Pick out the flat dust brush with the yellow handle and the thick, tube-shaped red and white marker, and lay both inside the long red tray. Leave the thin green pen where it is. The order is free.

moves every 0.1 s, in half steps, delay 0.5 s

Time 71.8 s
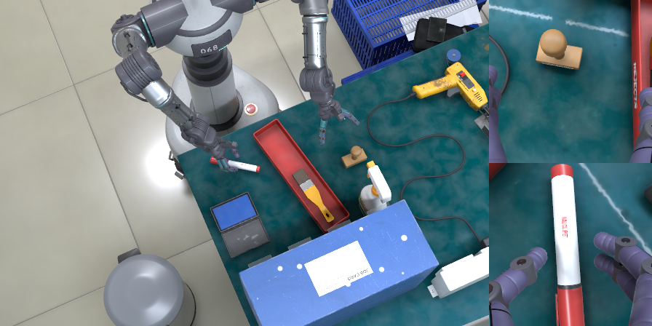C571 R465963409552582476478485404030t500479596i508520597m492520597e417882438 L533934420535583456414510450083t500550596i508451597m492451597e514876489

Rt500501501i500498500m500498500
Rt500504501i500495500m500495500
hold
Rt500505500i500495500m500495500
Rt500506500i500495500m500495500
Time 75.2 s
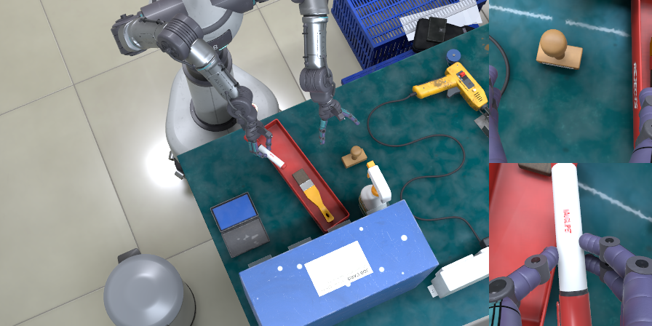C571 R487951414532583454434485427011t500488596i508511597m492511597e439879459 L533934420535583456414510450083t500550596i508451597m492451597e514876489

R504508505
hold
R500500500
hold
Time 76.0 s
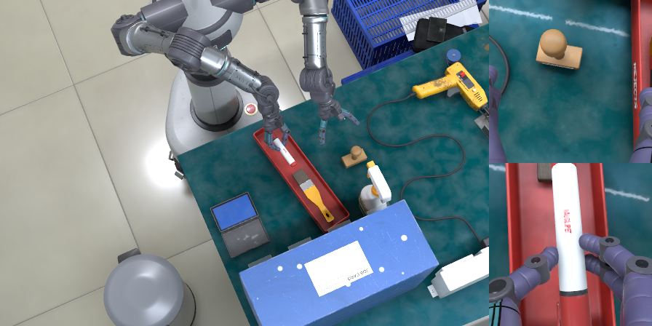C571 R495953418521582447418485444011t500488596i508511597m492511597e443886455 L533934420535583456414510450083t500550596i508451597m492451597e514876489

Re472538442
Re475548445
Re477556451
Re481560459
Re484566466
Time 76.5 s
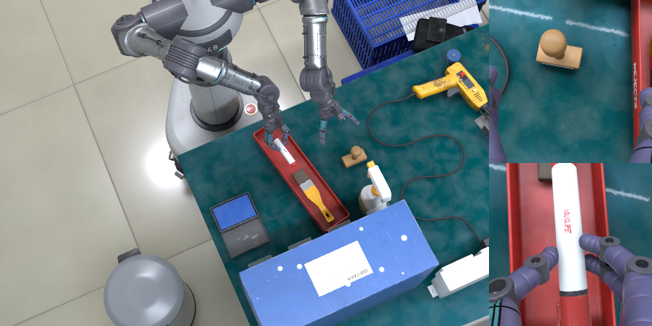C571 R495953418521582447418485444011t500488596i508511597m492511597e440888449 L532934420535583456414510450083t500550596i508451597m492451597e514876489

Re488570473
Re489576481
R500498500e497576490
Re502574499 Le501502502
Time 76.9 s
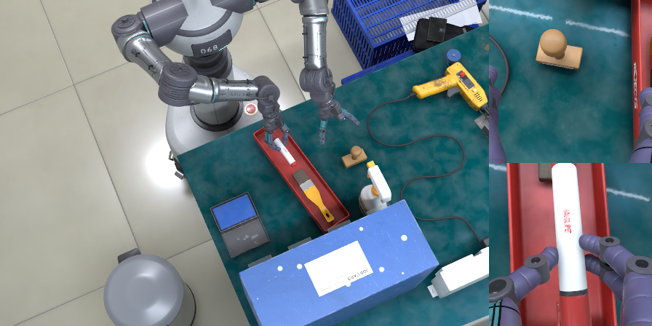C571 R495953418521582447418485444011t500488596i508511597m492511597e435898438 L532935420535583456414510450083t500550596i508451597m492451597e514876489

R500512500e500556503
R497530500e497538503
R497538500
R498538501
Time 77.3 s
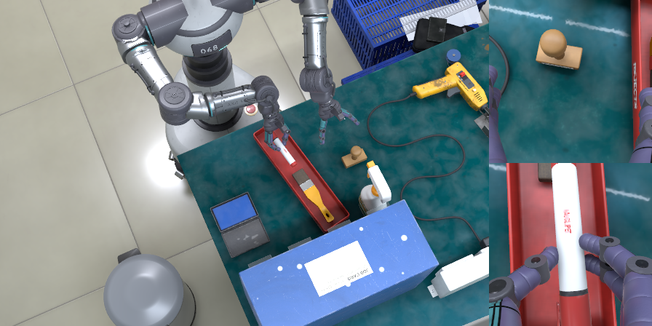C571 R495953418521582447418485444011t500488596i508511597m492511597e432914432 L532934420535583456414510450083t500550596i508451597m492451597e514876489

R500530500
R500522500
R500512500
hold
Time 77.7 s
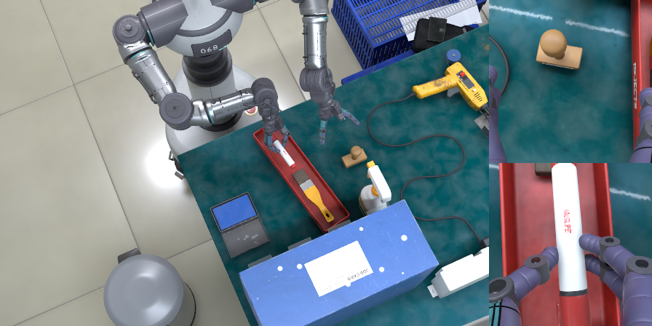C571 R495958418521582447418485444011t500488596i508511597m492511597e431926432 L533934420535583456414510450083t500550596i508451597m492451597e514876489

hold
R498500501t500510496
Rt500505499i500496499m500496499
Rt500499500i500501500m500501500
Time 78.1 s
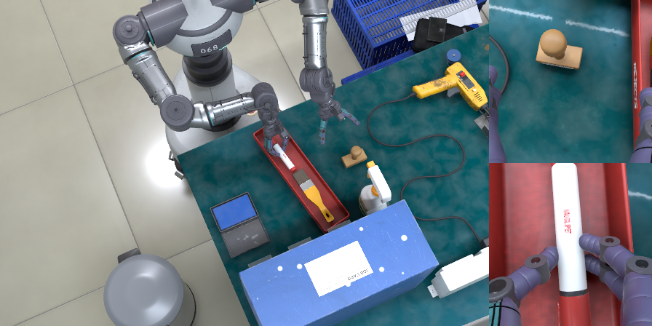C571 R495964418521582447418485444011t500488596i508511597m492511597e431929432 L533934420535583456414510450083t500550596i508451597m492451597e514876489

hold
Ri500501500m500501500
Rt500499500i500501500m500501500
Rt500498500i500502500m500502500
Rt500496500i500504500m500504500
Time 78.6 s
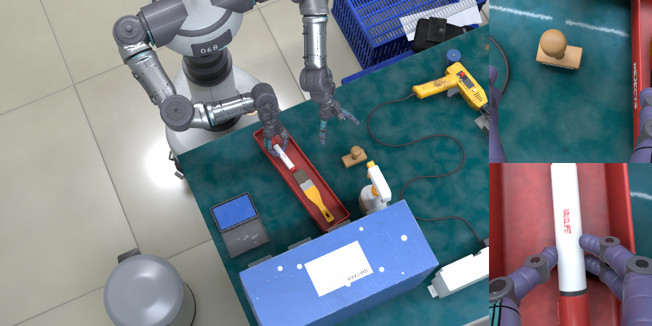C571 R495964418521582447418485444012t500488596i508511597m492511597e431930432 L533934420535583456414510450083t500550596i508451597m492451597e514876489

Rt500496500m500505500
Rt500496500i500502500
Rm500505500
R500482500t500497500
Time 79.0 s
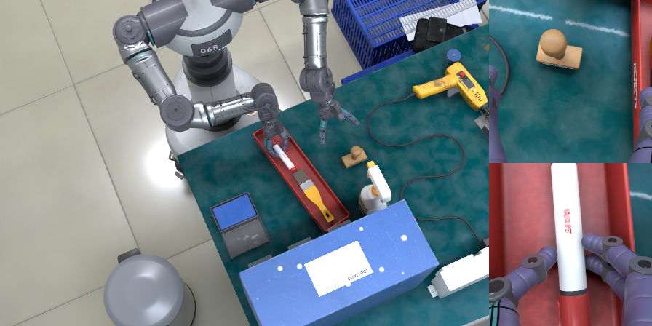C571 R495964418521582447418485444015t500486596i508512597m492513597e431930432 L533934420535583456414510450083t500550596i508451597m492451597e514876489

R500460500m500505500
R500450500t500501500m500502500
R500450500i500501500m500499500
R500464500e503490500
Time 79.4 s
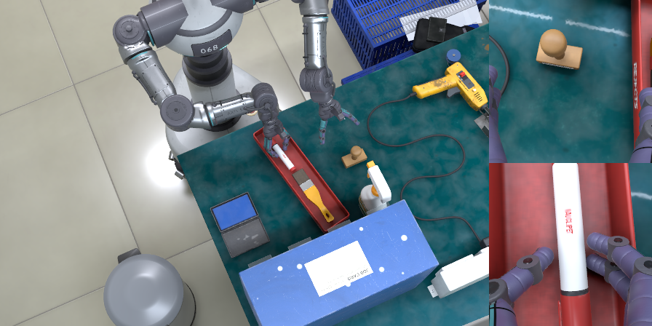C571 R495964418521582447418485444020t500483596i508516597m492514597e431930432 L533934420535583456414510450083t500550596i508451597m492451597e514876489

Re500498500
Rm500499500
hold
R498500501t500499500i500501500
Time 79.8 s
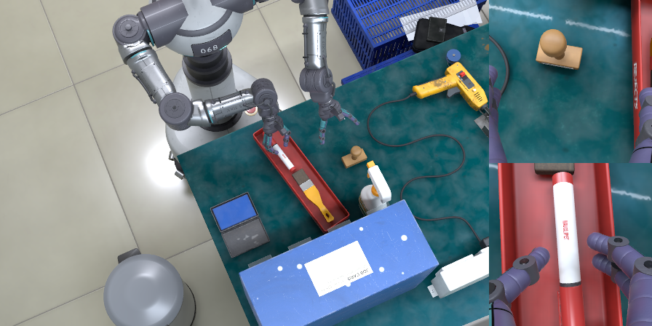C571 R495956418521582447418485444024t500482596i508516597m492518597e431926431 L532934420535583456414510450083t500550596i508451597m492451597e514876489

R495482504t500495500i500504500m500504500
R491456508t500492500i500508500m500507500
R482444513t500489500i500510500m500511500
R471446519t500488500i500512500m500512500e484480490
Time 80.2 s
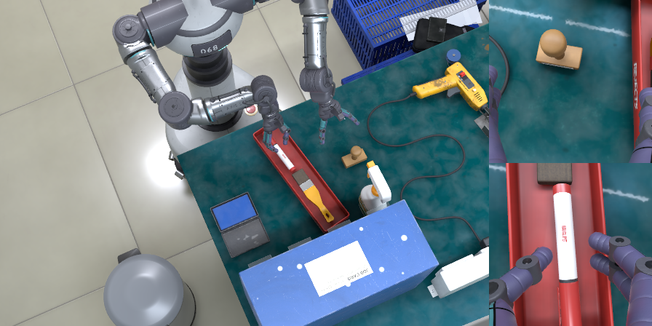C571 R495953418521582447418485444022t500483596i508517597m492517597e431924431 L533934420535583456414510450083t500550596i508451597m492451597e514876489

R468454521t500488500i500512500m500513500
R470462520t500488500i500513500m500512500
R473470518t500488500i500513500m500512500
R478478514t500488500i500512500m500512500
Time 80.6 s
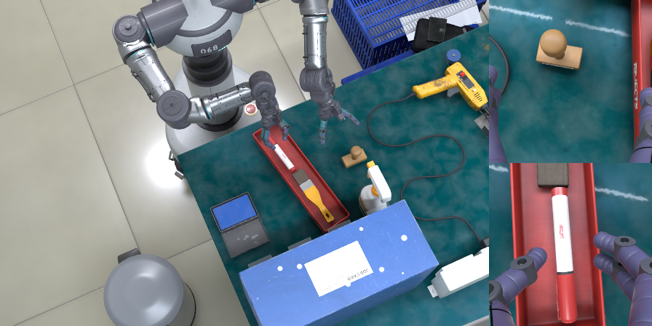C571 R493947419521582447418485444031t500478596i508521597m492521597e431921431 L533934420535583456414510450083t500550596i508451597m492451597e514876489

R488488510t500489500i500512500m500512500
R494496505t500491500m500509500
hold
R500500500
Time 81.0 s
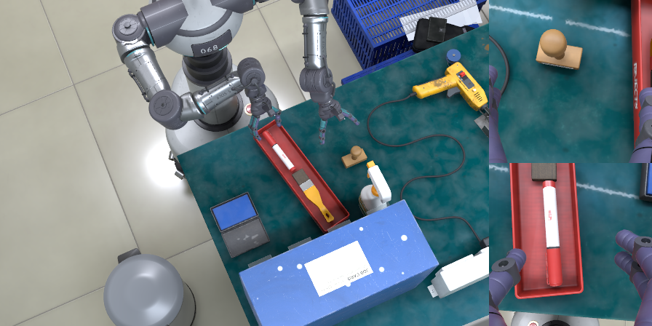C571 R487937423521582447418485444059t500464596i508535597m492535597e427917429 L533934420535583456414510450083t500550596i508451597m492451597e514876489

hold
hold
hold
hold
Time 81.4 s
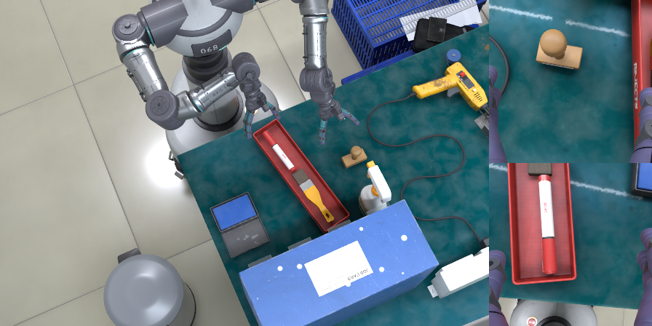C571 R484935425521582447418485444083t500451596i508548597m492548597e426915428 L533934420535583456414510450083t500550596i508451597m492451597e514876489

hold
hold
hold
hold
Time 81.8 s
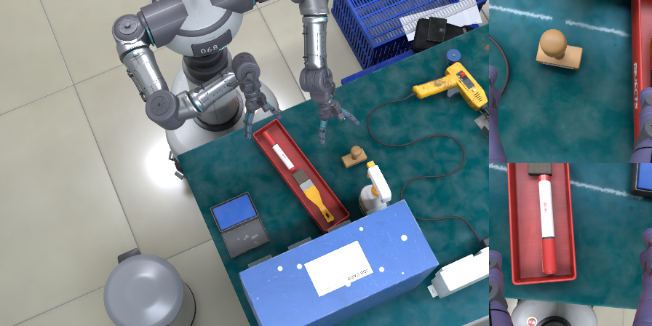C571 R485935425521582447418485444083t500450596i508549597m492549597e426915428 L533934420535583456414510450083t500550596i508451597m492451597e514876489

hold
hold
hold
hold
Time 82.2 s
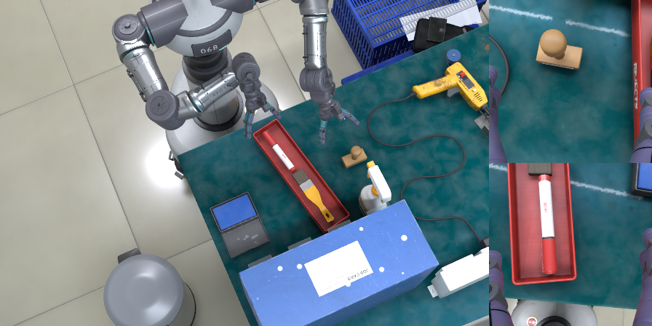C571 R485935425521582447418485444083t500450596i508549597m492549597e426916428 L533934420535583456414510450083t500550596i508451597m492451597e514876489

done
